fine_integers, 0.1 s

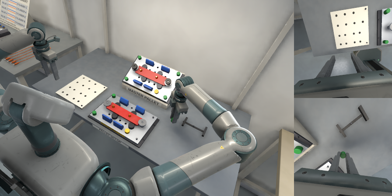R 609 -211 83, 0 0 -100, -71 -71 0, 22. L 399 493 185, 0 0 -100, 0 -100 0, 66. Base. Camera -45 -347 867, 64 31 -71, 52 -85 9
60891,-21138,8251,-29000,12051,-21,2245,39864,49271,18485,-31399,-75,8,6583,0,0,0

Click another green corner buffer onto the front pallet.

59734,-14351,8170,-28956,12014,38,0,39879,49277,18487,-31407,-74,4,6583,-1,-2,-2
